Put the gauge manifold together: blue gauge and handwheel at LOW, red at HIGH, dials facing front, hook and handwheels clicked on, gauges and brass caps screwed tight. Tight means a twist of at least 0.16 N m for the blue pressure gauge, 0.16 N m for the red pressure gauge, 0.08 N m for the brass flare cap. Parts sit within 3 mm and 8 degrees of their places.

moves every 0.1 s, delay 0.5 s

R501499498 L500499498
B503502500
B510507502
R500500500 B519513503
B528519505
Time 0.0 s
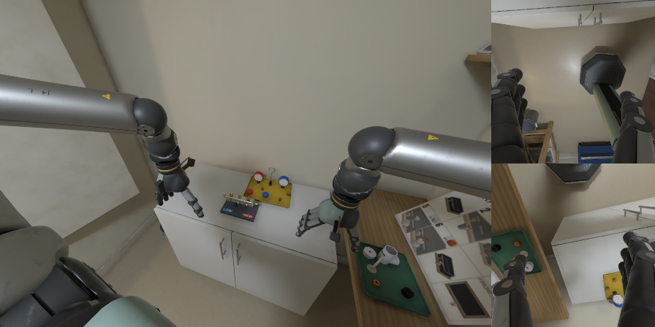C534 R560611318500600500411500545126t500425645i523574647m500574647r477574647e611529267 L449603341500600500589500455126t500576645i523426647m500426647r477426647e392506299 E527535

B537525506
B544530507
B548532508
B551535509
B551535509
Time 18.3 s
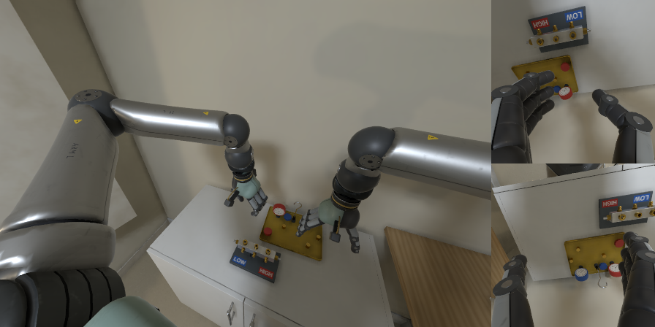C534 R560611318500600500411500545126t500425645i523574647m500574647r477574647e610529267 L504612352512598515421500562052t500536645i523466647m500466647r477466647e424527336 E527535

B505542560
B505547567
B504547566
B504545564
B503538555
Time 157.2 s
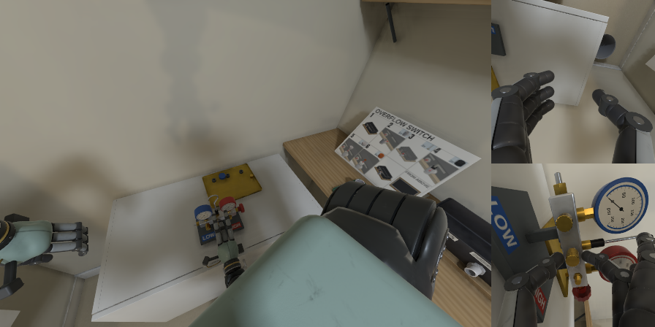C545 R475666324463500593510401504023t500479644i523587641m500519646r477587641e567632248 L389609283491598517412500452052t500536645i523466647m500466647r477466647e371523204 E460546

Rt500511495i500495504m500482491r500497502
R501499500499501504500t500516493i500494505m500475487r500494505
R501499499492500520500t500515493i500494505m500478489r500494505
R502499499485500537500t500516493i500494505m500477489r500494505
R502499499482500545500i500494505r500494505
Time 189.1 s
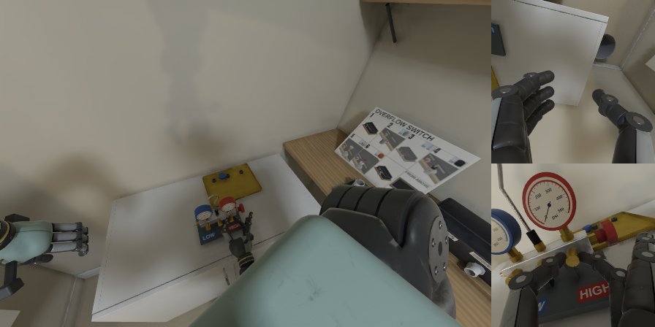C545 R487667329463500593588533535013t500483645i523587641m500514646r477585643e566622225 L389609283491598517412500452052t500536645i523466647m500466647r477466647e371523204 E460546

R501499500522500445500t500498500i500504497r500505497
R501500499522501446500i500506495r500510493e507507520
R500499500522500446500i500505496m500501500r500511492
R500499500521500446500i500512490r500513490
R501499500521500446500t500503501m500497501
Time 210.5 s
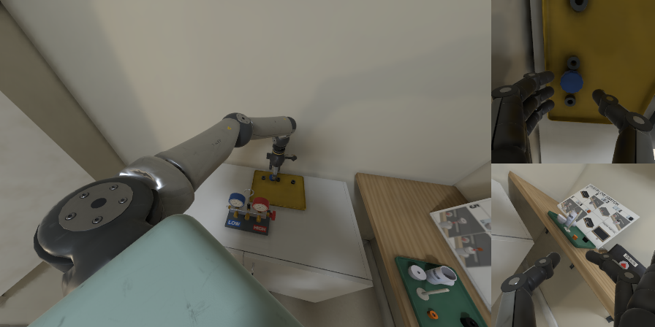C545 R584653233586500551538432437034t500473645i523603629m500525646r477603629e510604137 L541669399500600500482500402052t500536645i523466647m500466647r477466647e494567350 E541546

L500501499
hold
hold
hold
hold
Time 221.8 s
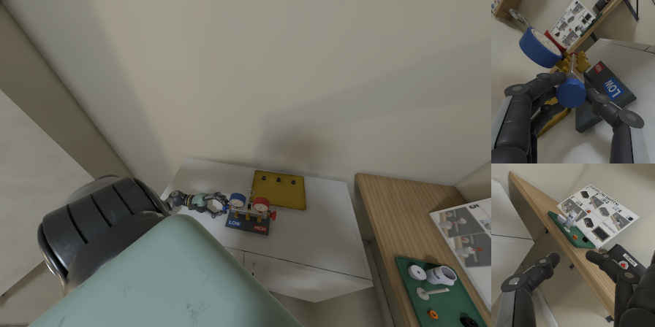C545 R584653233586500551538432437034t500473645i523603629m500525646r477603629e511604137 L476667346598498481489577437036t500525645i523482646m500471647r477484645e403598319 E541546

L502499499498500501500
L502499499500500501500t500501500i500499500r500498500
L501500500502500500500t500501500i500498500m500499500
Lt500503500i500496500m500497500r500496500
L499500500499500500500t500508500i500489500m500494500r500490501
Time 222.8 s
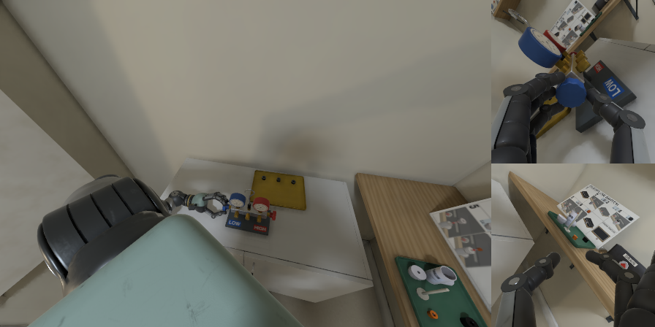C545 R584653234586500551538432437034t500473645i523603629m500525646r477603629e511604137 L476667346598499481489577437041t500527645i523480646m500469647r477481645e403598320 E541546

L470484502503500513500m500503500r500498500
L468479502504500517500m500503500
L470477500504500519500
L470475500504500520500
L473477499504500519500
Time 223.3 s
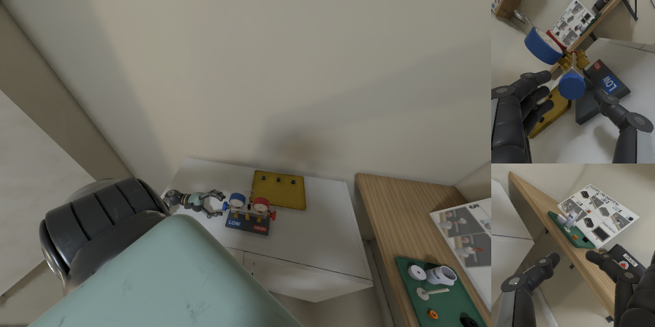C545 R584653234586500551538432437034t500473645i523603629m500525646r477603629e511604137 L471667347598499481488577437061t500538645i523463647m500460647r477465647e402599317 E541546

L481484499503500513500
L493494499500501505500
hold
L501499501500500500500
hold
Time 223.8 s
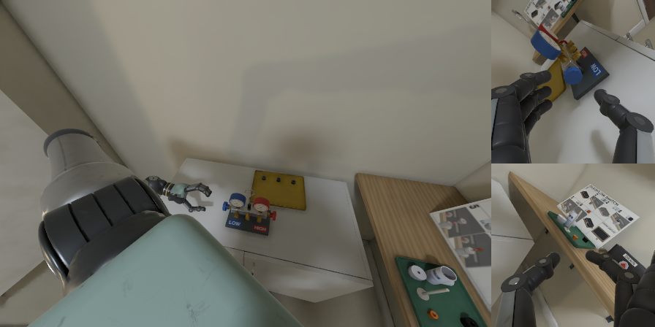C545 R584653233586500551538432437034t500473645i523603629m500525646r477603629e511604137 L456658348595527482467574441058t500539645i523463646m500463647r477463647e395561329 E541546

hold
hold
hold
hold
hold
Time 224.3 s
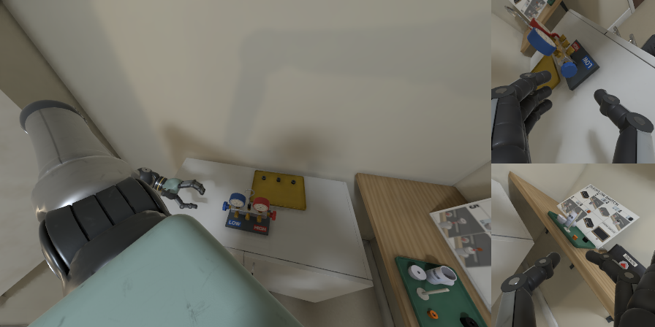C545 R584653233586500551538432437034t500473645i523603629m500525646r477603629e511604137 L449653348589542483456570444058t500539645i523463646m500463647r477463647e396549331 E541546

hold
hold
hold
hold
hold
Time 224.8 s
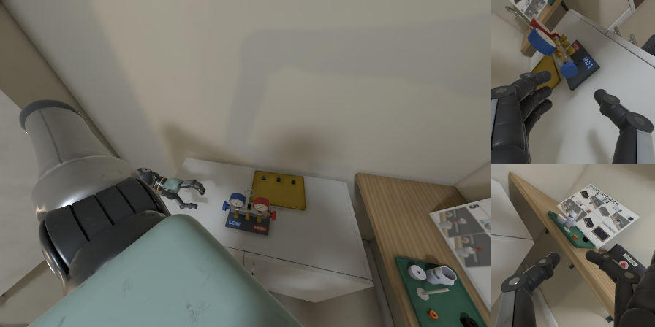C545 R584653233586500551538432437034t500473645i523603629m500525646r477603629e511604137 L449653348589542483456570444058t500539645i523463646m500463647r477463647e396549331 E541546

hold
hold
hold
hold
hold
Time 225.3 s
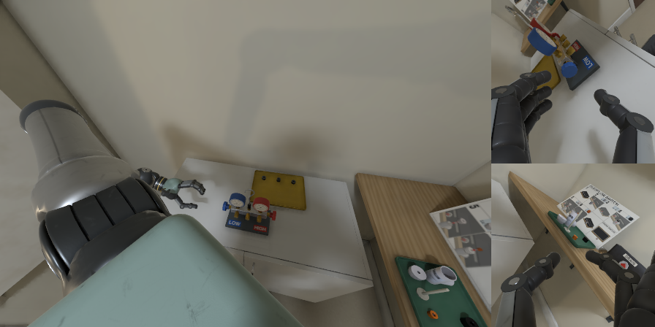C545 R584653233586500551538432437034t500473645i523603629m500525646r477603629e511604137 L449653348589542483456570444058t500539645i523463646m500463647r477463647e396549331 E541546

done
